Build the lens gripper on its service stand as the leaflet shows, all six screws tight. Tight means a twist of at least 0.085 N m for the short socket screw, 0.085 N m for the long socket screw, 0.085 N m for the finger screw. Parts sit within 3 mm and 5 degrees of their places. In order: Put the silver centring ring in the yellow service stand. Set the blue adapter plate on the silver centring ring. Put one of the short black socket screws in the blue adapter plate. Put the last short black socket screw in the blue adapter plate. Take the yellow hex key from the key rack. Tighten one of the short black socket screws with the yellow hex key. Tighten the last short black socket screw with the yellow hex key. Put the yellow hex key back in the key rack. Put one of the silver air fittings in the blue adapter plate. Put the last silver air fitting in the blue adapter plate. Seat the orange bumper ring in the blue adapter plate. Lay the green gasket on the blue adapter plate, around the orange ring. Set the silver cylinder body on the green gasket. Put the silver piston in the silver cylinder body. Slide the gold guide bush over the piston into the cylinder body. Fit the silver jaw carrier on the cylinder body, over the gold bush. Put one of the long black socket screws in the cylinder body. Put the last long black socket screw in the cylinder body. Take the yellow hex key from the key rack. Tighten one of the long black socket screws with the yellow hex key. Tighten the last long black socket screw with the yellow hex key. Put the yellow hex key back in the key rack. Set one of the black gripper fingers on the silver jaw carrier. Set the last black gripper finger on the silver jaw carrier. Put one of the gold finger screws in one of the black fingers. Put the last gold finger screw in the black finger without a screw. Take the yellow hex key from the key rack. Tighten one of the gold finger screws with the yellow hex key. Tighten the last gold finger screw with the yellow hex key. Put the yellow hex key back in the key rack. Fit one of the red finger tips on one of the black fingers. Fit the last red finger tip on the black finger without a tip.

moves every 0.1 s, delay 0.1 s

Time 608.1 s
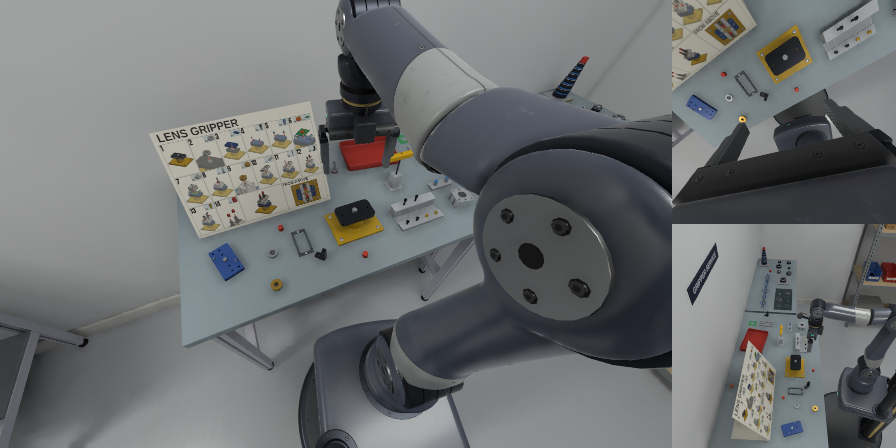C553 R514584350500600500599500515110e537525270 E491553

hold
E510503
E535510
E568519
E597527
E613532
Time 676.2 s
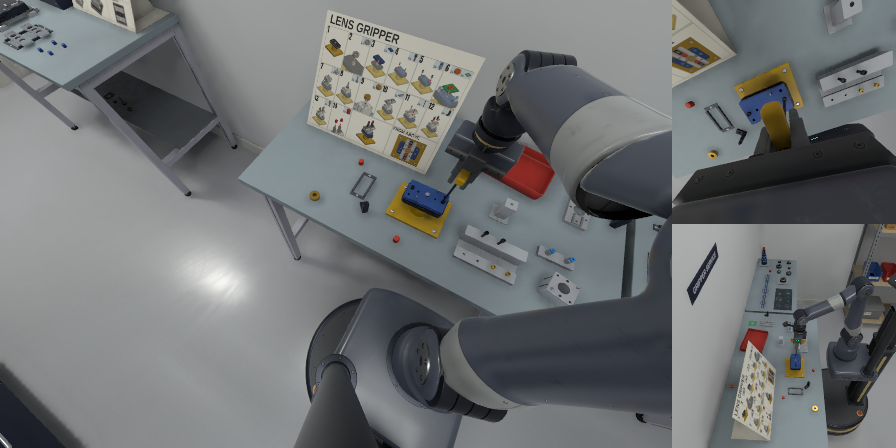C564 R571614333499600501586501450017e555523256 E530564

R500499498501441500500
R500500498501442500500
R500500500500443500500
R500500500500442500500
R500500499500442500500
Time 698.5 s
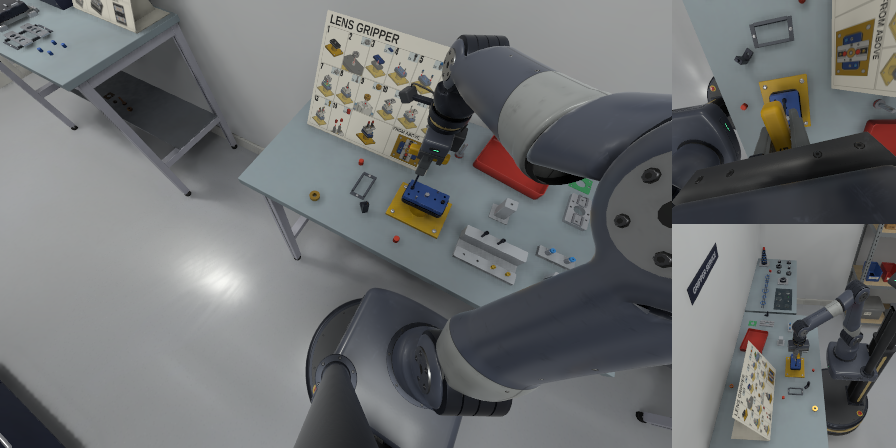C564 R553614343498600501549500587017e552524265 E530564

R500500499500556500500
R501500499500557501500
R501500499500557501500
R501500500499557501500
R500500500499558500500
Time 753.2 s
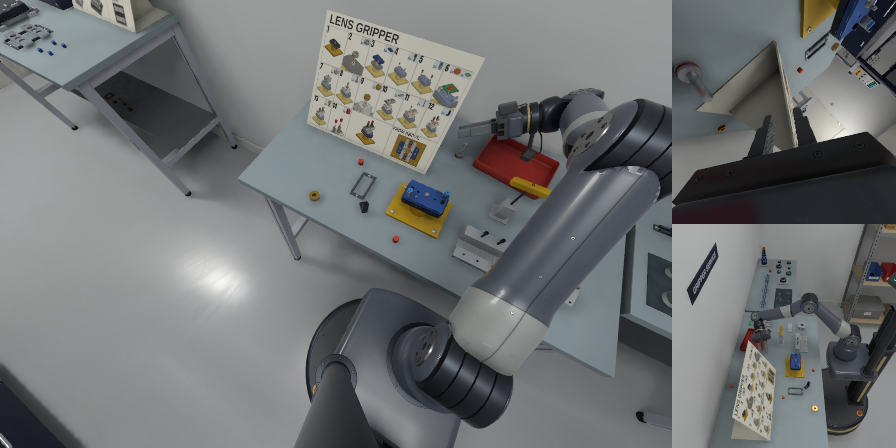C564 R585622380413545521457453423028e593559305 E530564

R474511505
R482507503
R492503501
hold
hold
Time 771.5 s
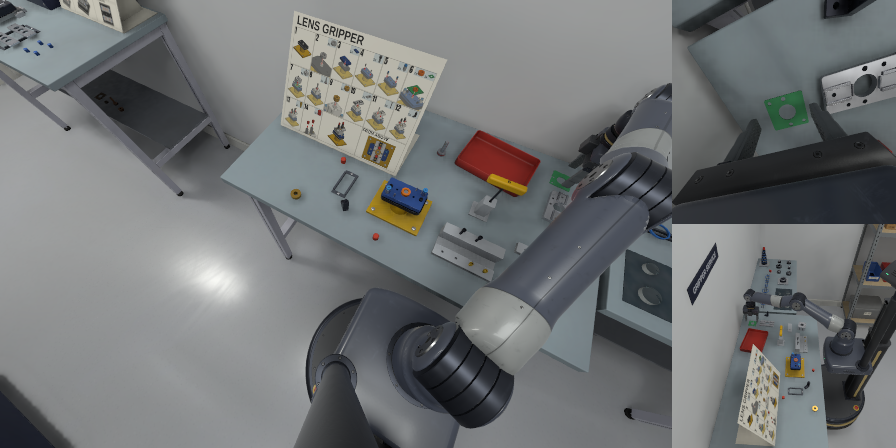C564 R672647362500600501443501418072e612580304 E530564

hold
hold
hold
R498499499
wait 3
R498506499
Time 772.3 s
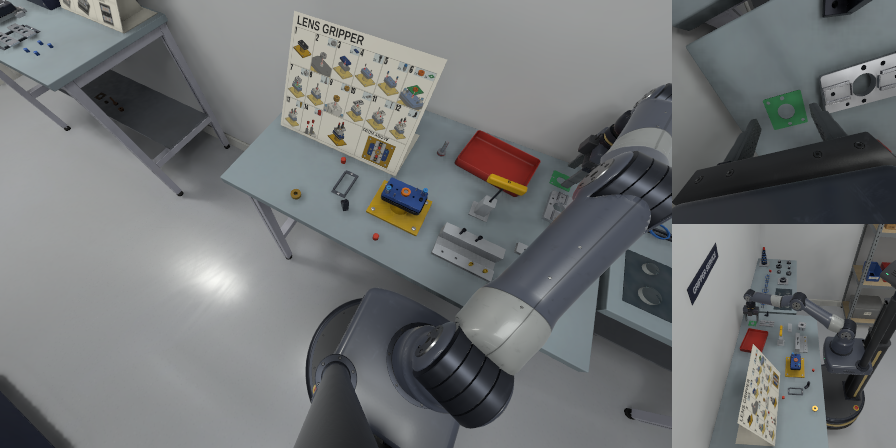C564 R672647362500600501443501418072e612579303 E530564

R497512498
R498512498
R499508499
R499505499
hold
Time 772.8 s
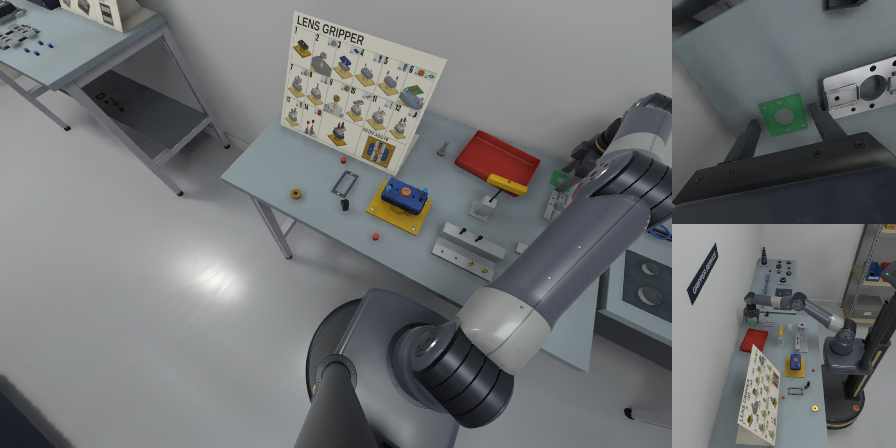C564 R671652362500600501443501418072e612579304 E530564

hold
R499500499500500500497
hold
R500500500500500500497
hold
R500500500500500500497
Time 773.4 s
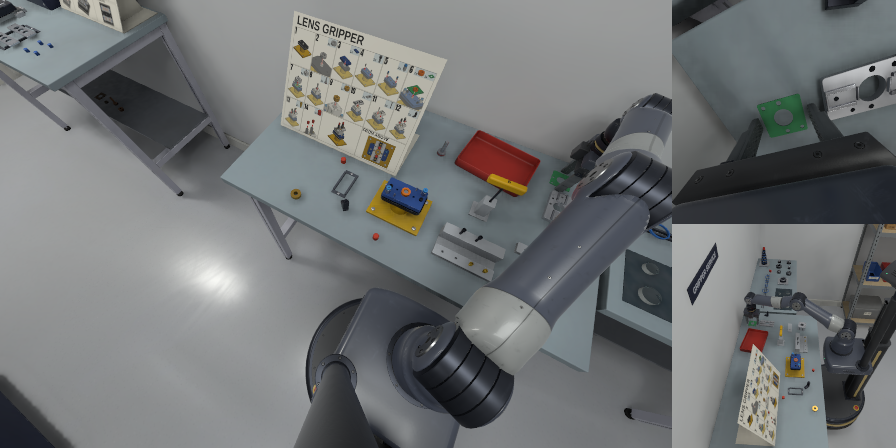C564 R671652362500600500443500418067e612580304 E530564

hold
R500500500500500500497
hold
R500500499500500500497
hold
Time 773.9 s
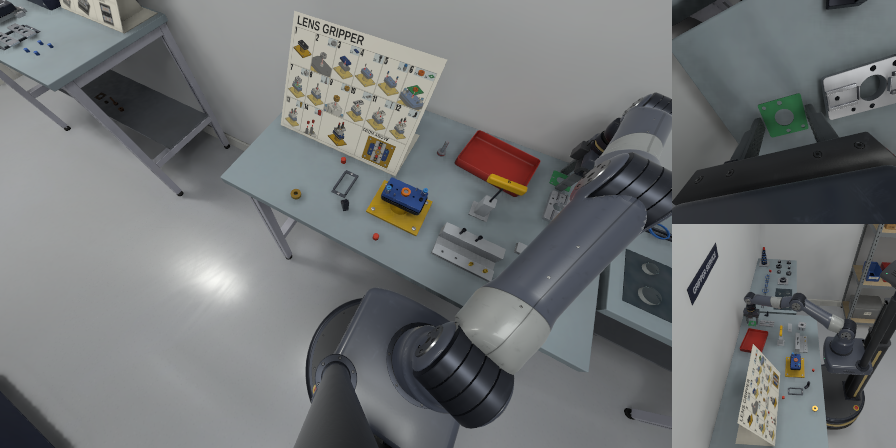C564 R671652362500600500443500418060e612580304 E530564

R499500499500501500497
hold
R500500499500500500497
hold
R500495499500500500497
R500485499
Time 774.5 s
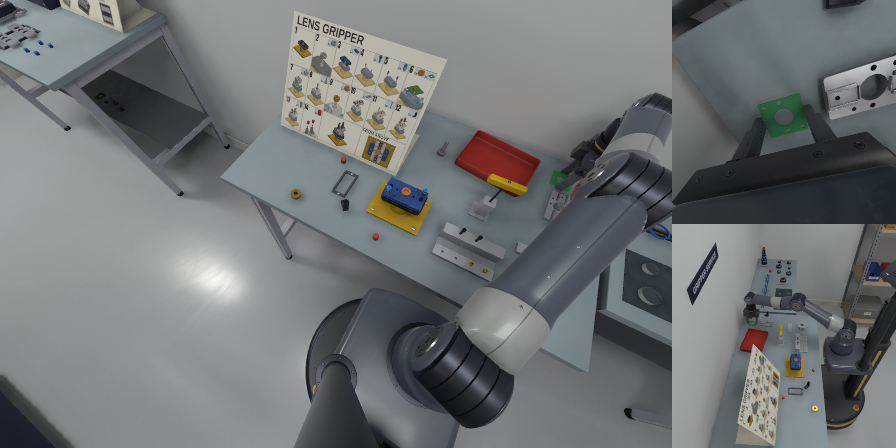C564 R671652362500600500443500418057e612580304 E530564

R497471499
R492458497500499500500
R482452496
R471456494500499500500
R460465492500499500500
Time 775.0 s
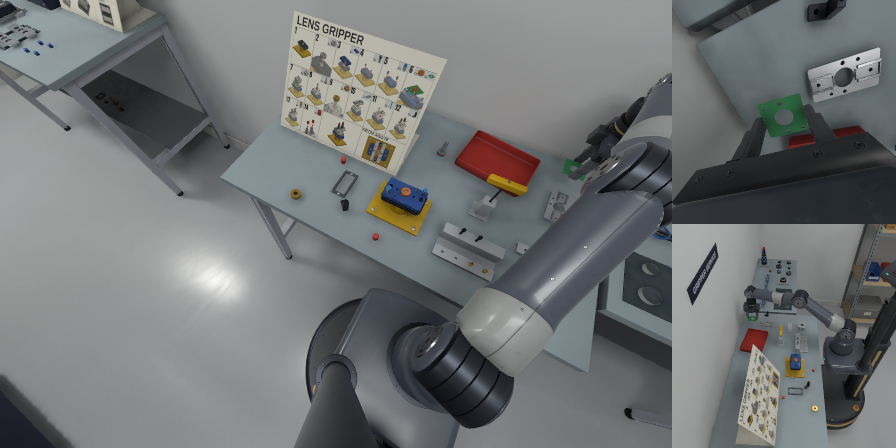C564 R667636361500600500443500418057e608571302 E530564

R453473490500499500500
R449481490
R448485490500499500500
R447487490
R447488489500499501500
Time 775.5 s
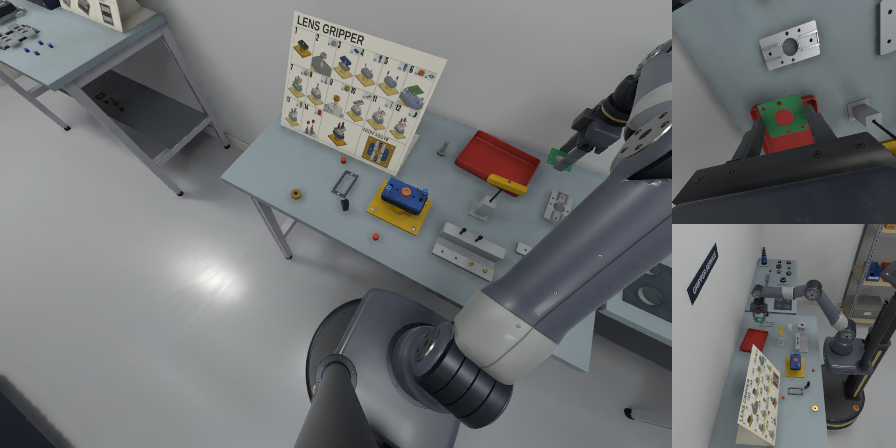C564 R642623357501600501445501416057e590546293 E530564

R447488489
R447487489500499501500
R447487490
R447487490500499500500
R447488489
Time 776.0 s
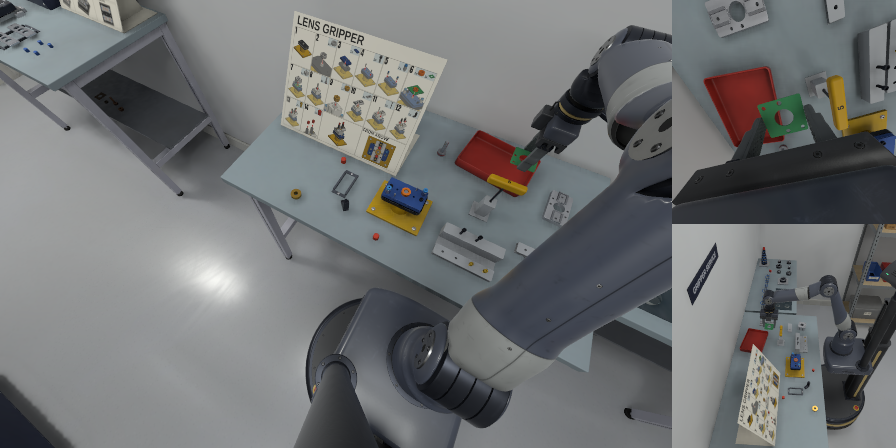C564 R614616352500600501446501416057e573533282 E530564

R448488489500499501500
R448488490
R448488491499499501500
R447488490
R447488490500499500500
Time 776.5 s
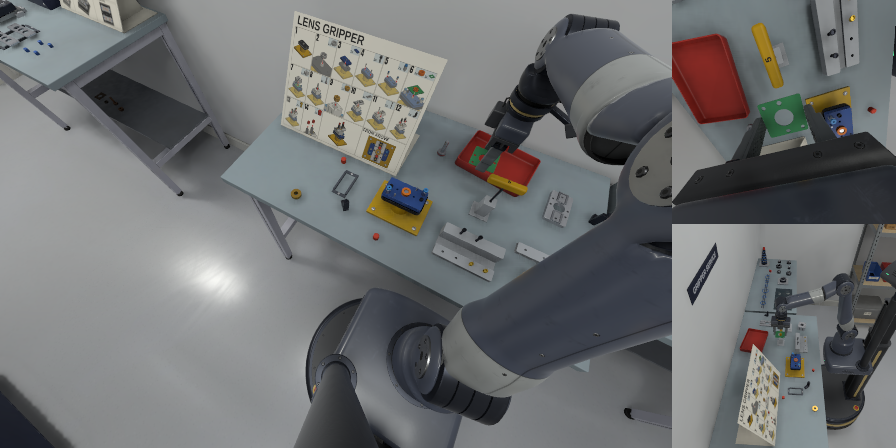C564 R585610346500600500448500415057e560526270 E530564

R447491490
R447497490500499501500
R452511490500498501500
R460527492
R472538495
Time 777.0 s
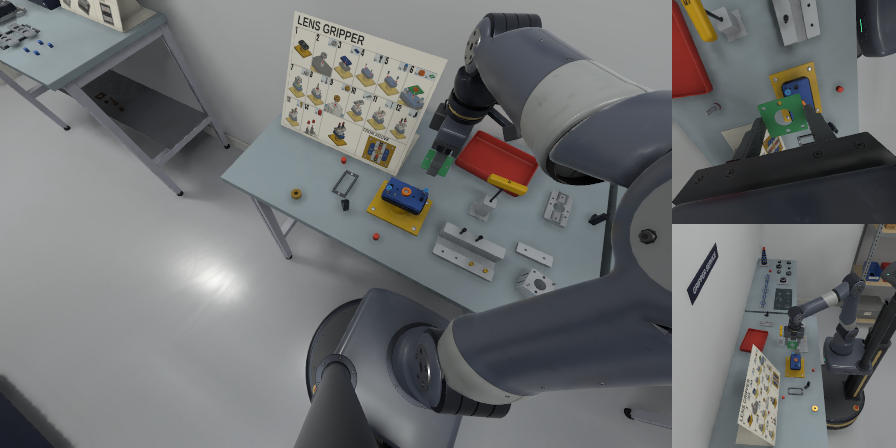C564 R557609341501600500450501414057e553524261 E530564

R485544497500499501500
R495537499
R499524499
R500512499
R500505499
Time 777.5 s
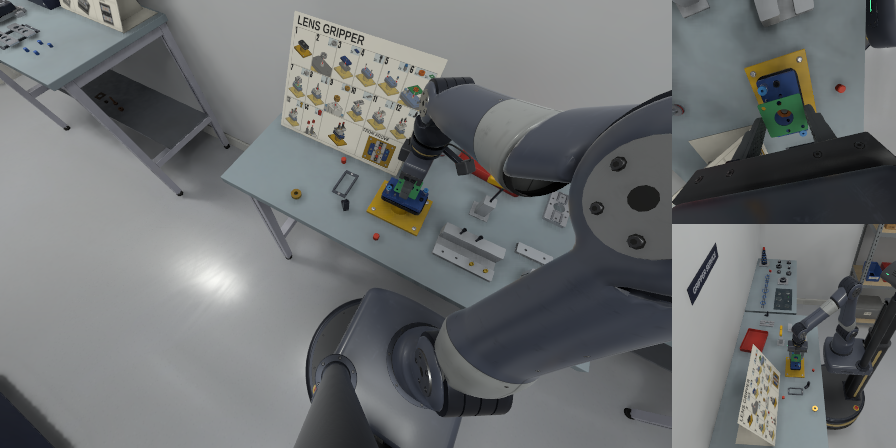C564 R548628340500600500451500413057e551525268 E530564

R500502499
hold
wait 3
R501500500
R502500500
hold
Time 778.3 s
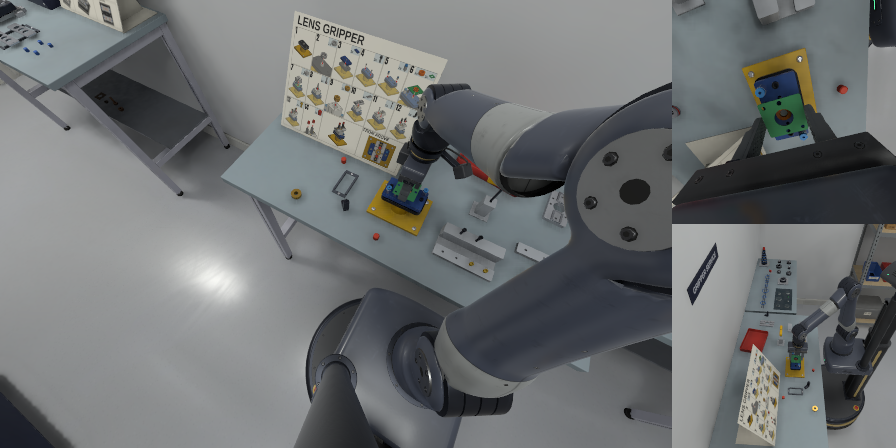C564 R548630340500600500451500413057e551525269 E530564

hold
hold
R501501499
R500503498
R500505498
R500505498500501500500
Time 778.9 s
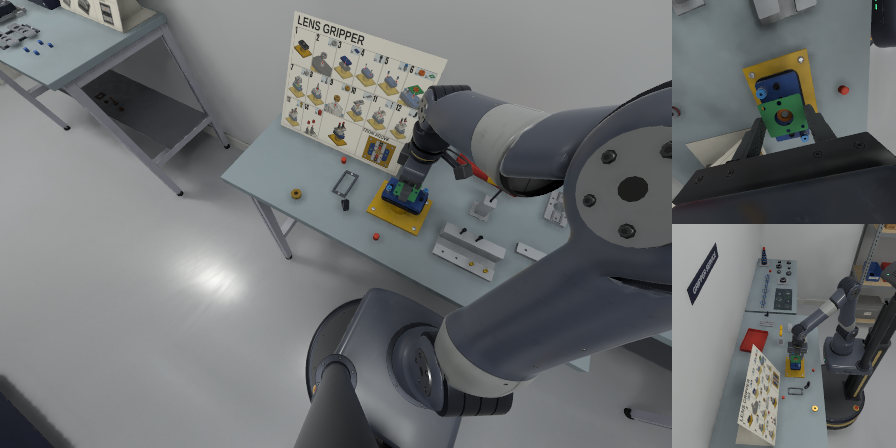C564 R549631340500600500451500413057e551526270 E530564

R501505499
R501505499
R501505499
R500504499
hold
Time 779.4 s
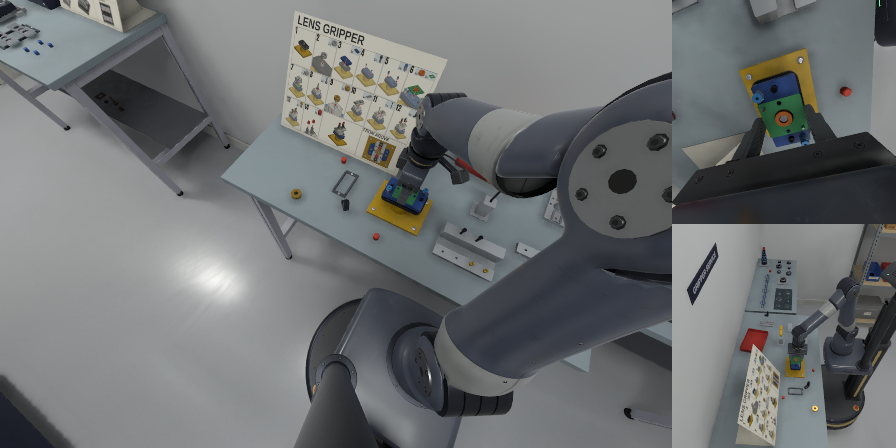C564 R548634339500600500450500413057e551526271 E530564

hold
hold
R501500499499500500515
hold
R501499499500500500500
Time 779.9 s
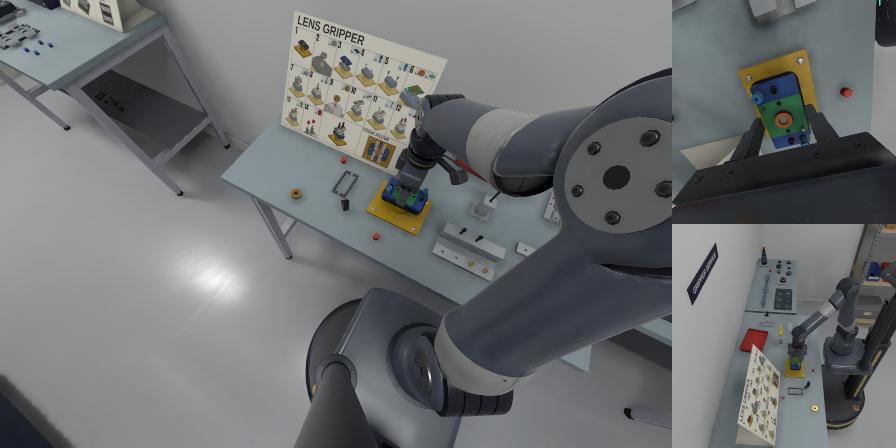C564 R548634339500600499450500413065e551526272 E530564

R500499499
R500493500
R500483500
R509477493500495500500
R525477481500487500500
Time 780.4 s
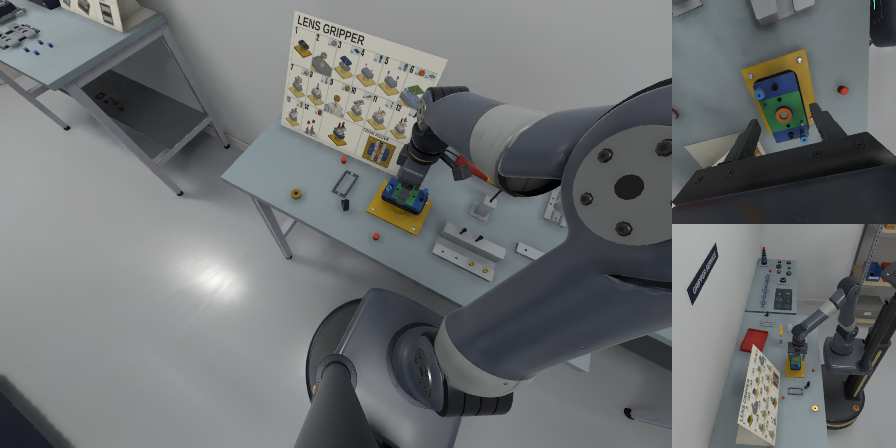C564 R549630339500600500451500413072e551526270 E530564

R538484472500480500500
R543494468500477500500
R545501465500477500500
R546503465500477500500
R546504465500476499500
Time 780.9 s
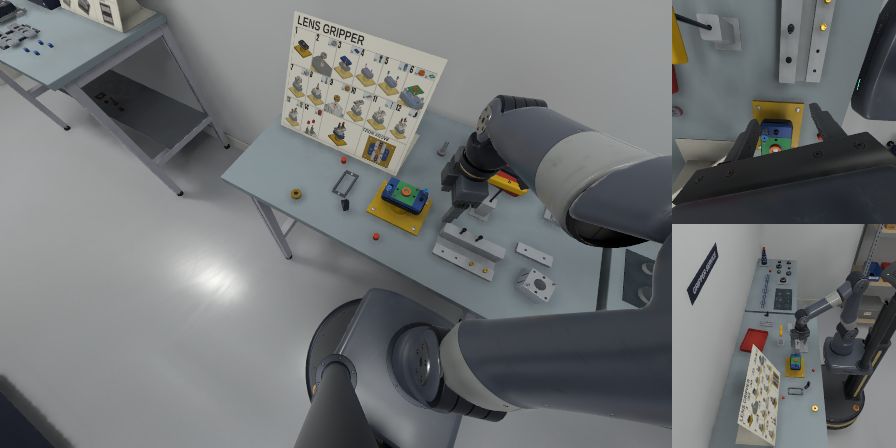C564 R569625323499600500487500401072e554522255 E530564

R546504465499476499500
R546504465499477499500
R547504465500476500500
R546505465500476500500
R547505465499476499500
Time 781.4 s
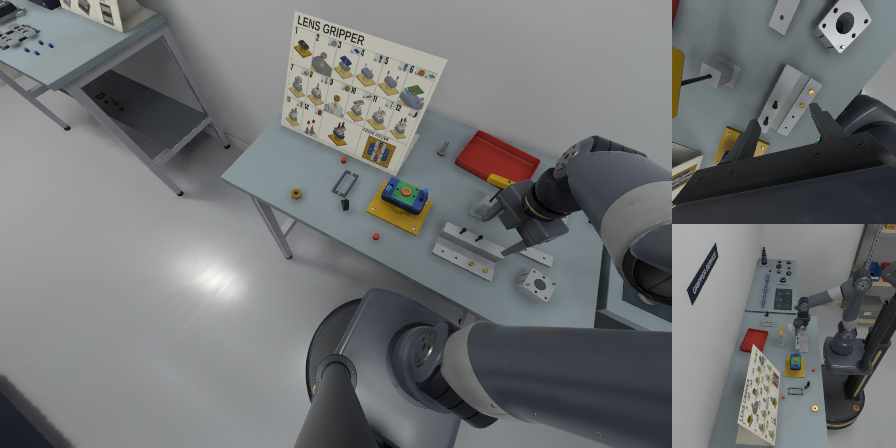C564 R594627305499600501532501405072e554522248 E530564

R546506466499477499500
R546507465499477499500
R543511468499478499500
R537518473500480499500
R525520481500486499500
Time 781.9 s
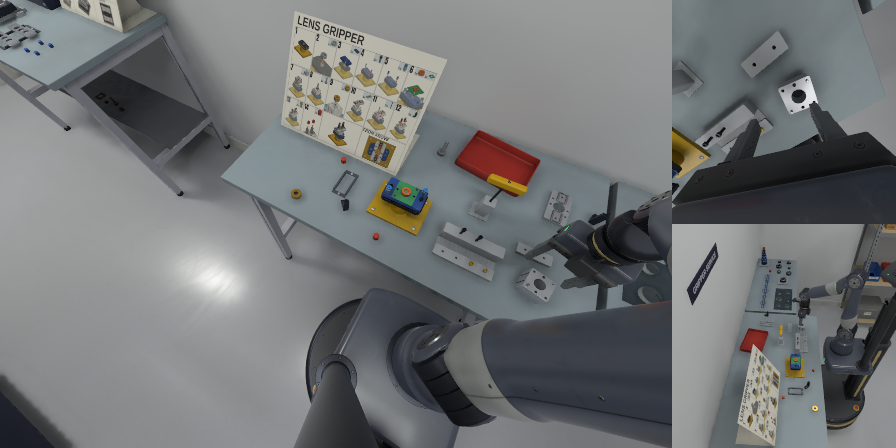C564 R618632287499600500568501427072e561522250 E530564

R512515491499493499500
R503508497
hold
hold
hold
R500500500
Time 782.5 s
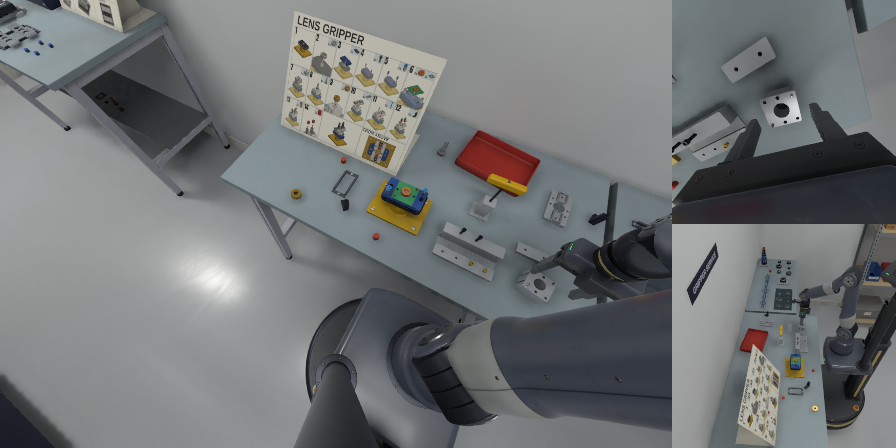C564 R622637284500600500575500433072e567524253 E530564

hold
R500501501
hold
R500500500
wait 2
R497507500500501500500
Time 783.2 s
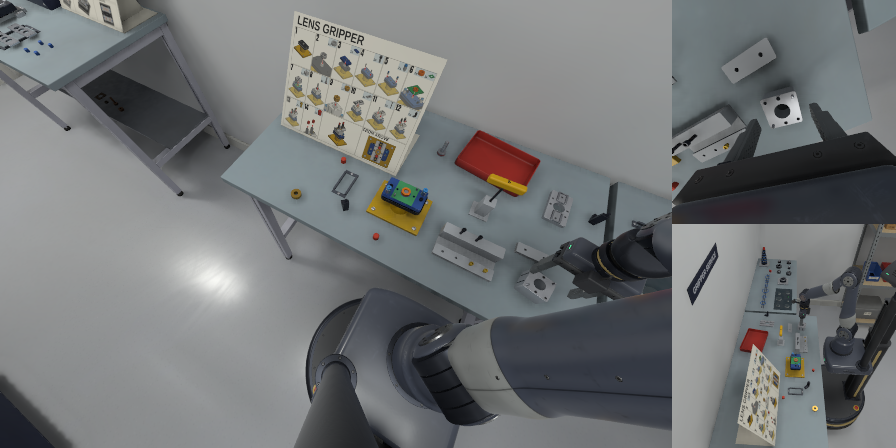C564 R622638284500600500575500433072e567524253 E530564

R496515500
R497522500500501500500
R499525500
R499521500
R500513499
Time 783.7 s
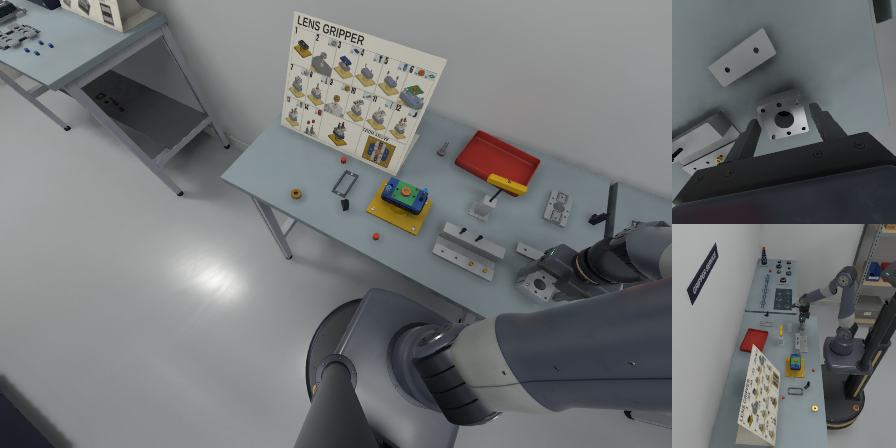C564 R621648284500600500574500432072e573525256 E530564

R500505499
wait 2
R500500500
R500500500500500500460
R500500500500500500460
R500500500500500500460
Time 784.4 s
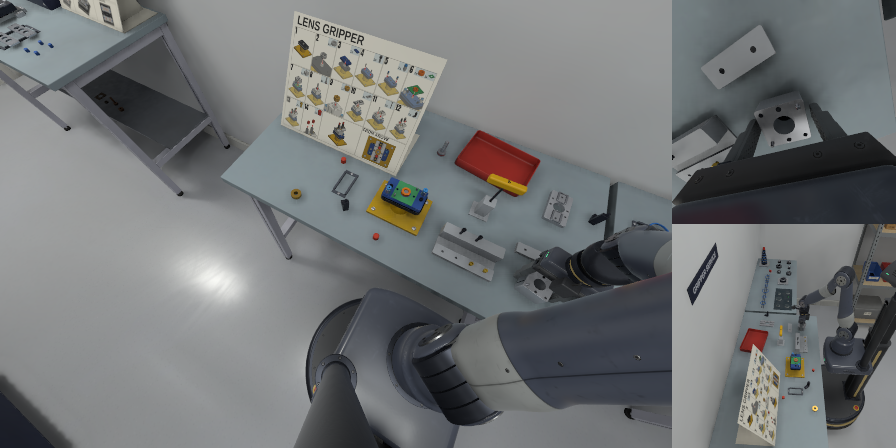C564 R621650284500600500574500432072e575526258 E530564

R500500500500500500460
R500500500500500500490
R500500500500500500490
R500498500500500500490
R500490500
R499479501500502500500
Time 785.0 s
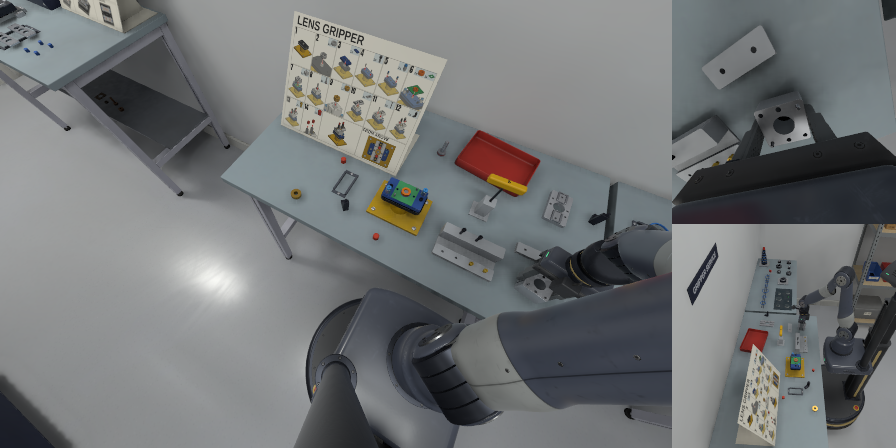C564 R621649284500600499574500432057e575526258 E530564

R492468506500508500500
R483461512500515500500
R473466520500519500500
R465475526501520500500
R461484530501520500500
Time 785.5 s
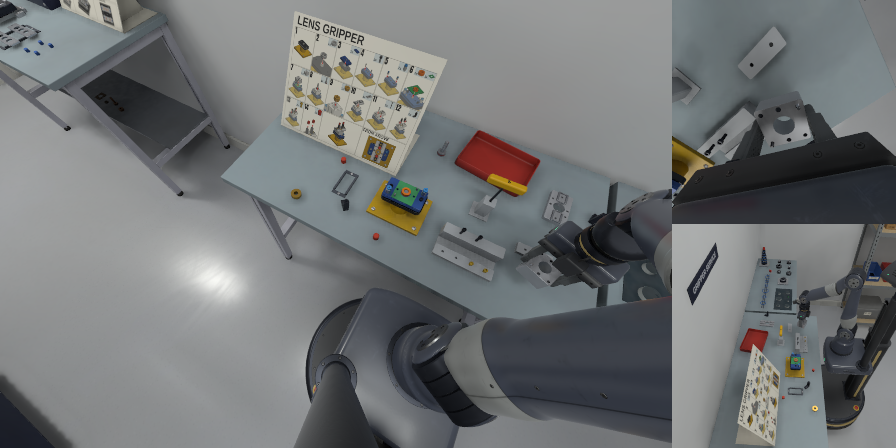C564 R612633291500600499556499417057e561523251 E530564

R460488531500521501500
R459491532500521501500
R459491532501520500500
R458491531501520500500
R458491532500521501500
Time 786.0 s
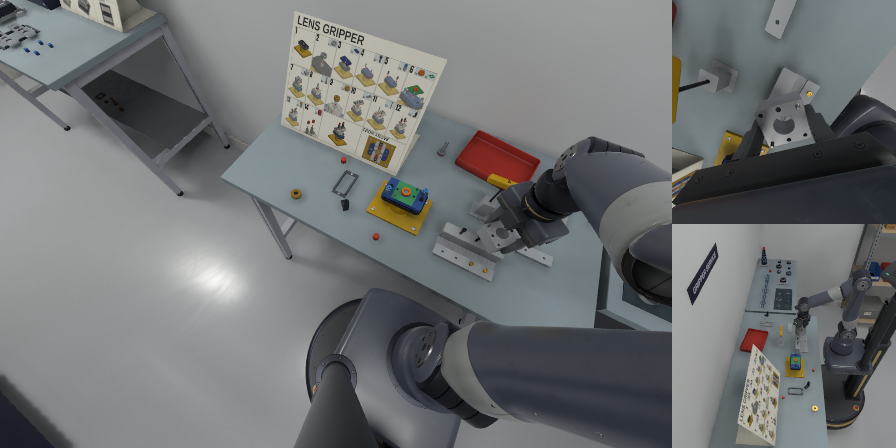C564 R590627308501600499520499402057e554522248 E530564

R459492532500521501500
R459492532501521501500
R459492531501520501500
R459492532500521501500
R458493533500521501500
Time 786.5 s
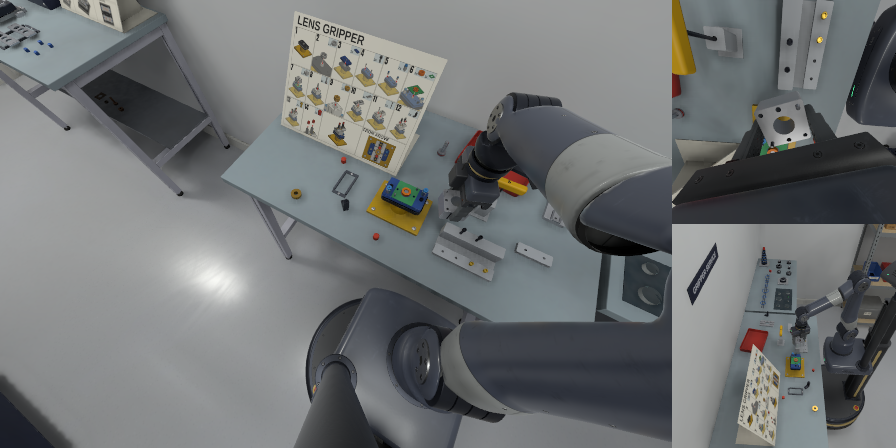C564 R568622325500600499482499402057e554522252 E530564

R458496531501520500500
R463504528501518500500
R471511523500515501500
R483513514500509501500
R494511504
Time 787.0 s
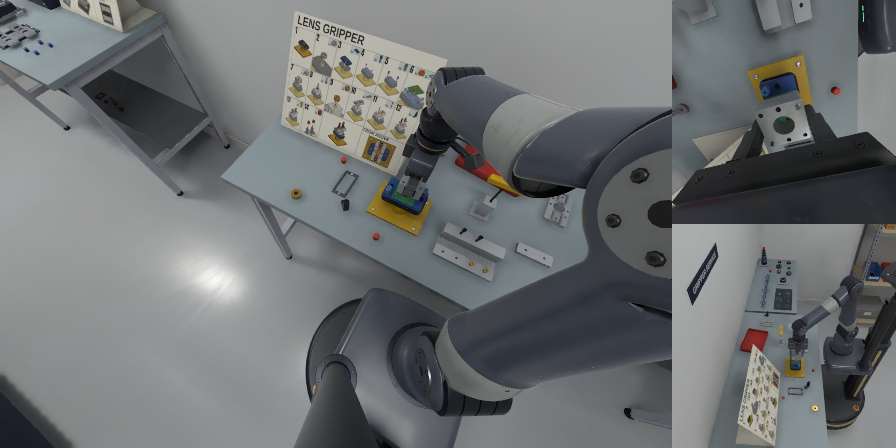C564 R549624339500600499451499413057e552524265 E530564

R500507499
R501504499
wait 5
R501499499
hold
hold
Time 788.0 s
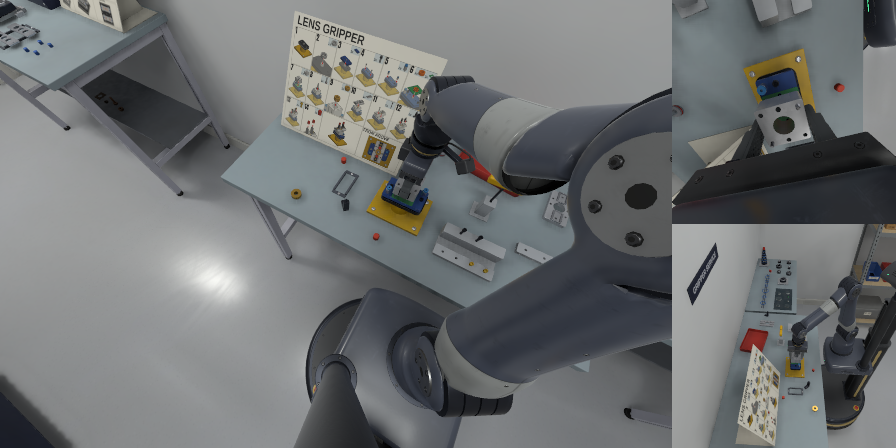C564 R548627340500600499450499413057e551525268 E530564

hold
R501500499
R501502498
R500504498
R500504499
R501504499
R501505499
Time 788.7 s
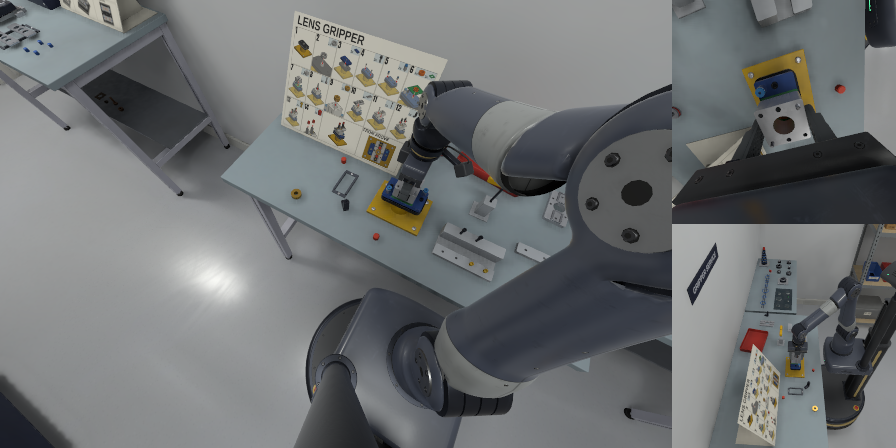C564 R548629339500600499450499413057e551525269 E530564

R500504499
hold
hold
R501500499500500500510
R501500499500500500507
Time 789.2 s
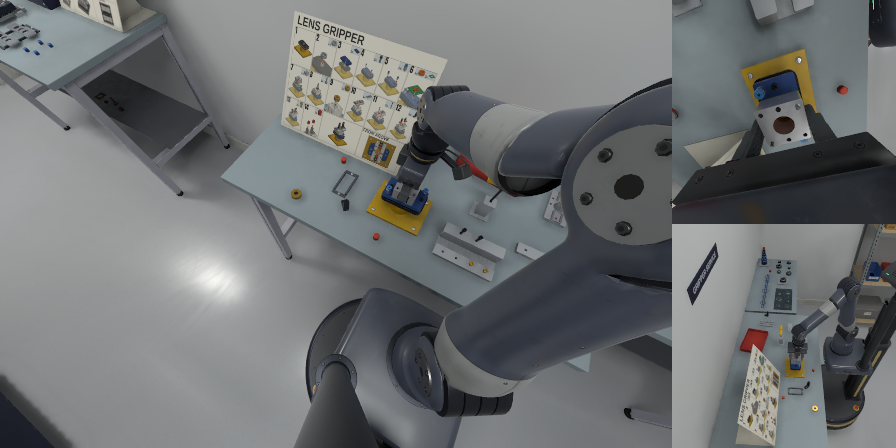C564 R548631339500600499450499413057e551526270 E530564

hold
hold
R500497499
R500492499
R500485500
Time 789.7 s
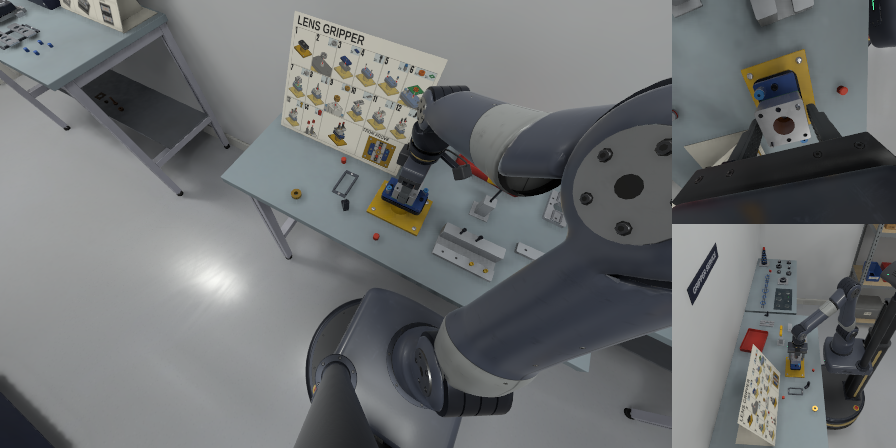C564 R548631339500600499450499413064e551526270 E530564

R501480500
R504474503
R511468512500501500500
R518464522500502500500
R523467528500503500500
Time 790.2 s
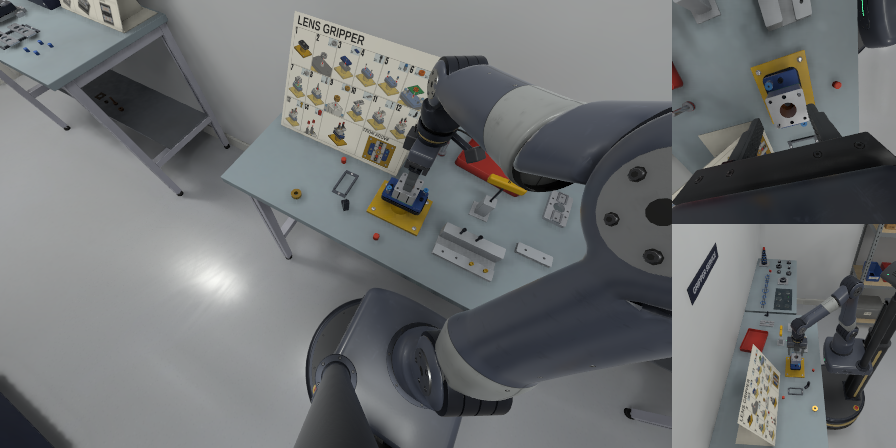C564 R550618342500600500450500414064e552525266 E530564

R526469532500503500500
R527472534500502500500
R527473534500502500500
R528473534500503500500
R528473534500503499500
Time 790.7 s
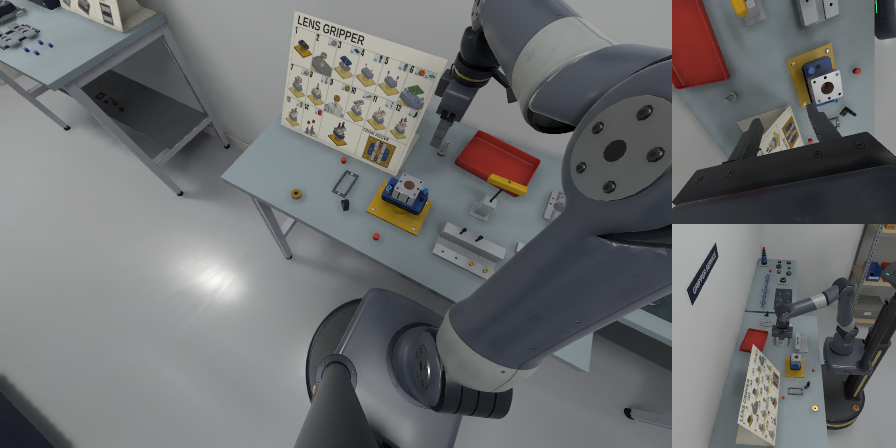C564 R564601359499600499446499416064e555528277 E530564

R528473534500502499500
R528478534501502500500
R529491535501503500500
R527508533
R521528525500502500500
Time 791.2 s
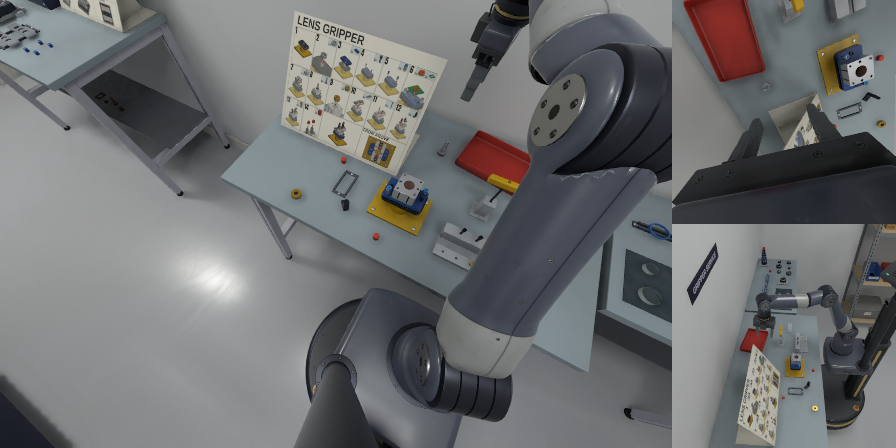C564 R579589378499600500441499419064e562539297 E530564

R514542516500503500500
R508548510501503499500
R505550505501502499500
R503551502501502500500
R503550501501503500500
